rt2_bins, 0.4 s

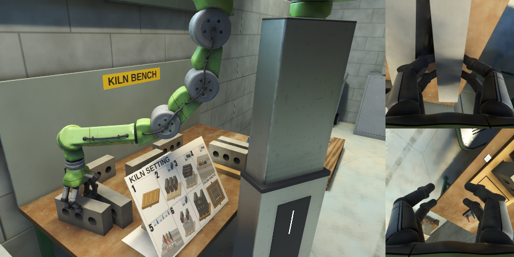R 274 -409 211, 1 0 -100, 31 95 0, 57, tips 19 -36 146, 18 37 146, -18 36 147, -18 -37 146. L 199 620 94, 0 -1 -100, -70 71 -1, 43, tips 18 28 146, 18 -31 146, -18 -31 146, -18 28 146. Base. Camera -662 583 681, 85 -39 -35, -40 -91 3

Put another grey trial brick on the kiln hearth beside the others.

0 128 128 128 128 128 128 140 128 128 128 128 128 128 128 128 128 128 128 128 128 128 166 128 128 128 198 128 129 129 128 128 128 128 128 129 128 128 128 128 128 128
